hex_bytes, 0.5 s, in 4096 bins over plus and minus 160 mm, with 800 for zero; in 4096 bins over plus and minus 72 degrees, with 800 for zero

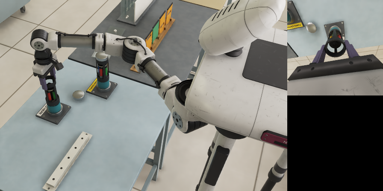R -360 1003 1028, 0 100 0, -35 0 -94, 59. Base. Camera 1205, 3 72 69, 100 -5 0

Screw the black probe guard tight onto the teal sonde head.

7FF8088028037FEE368AD800800800
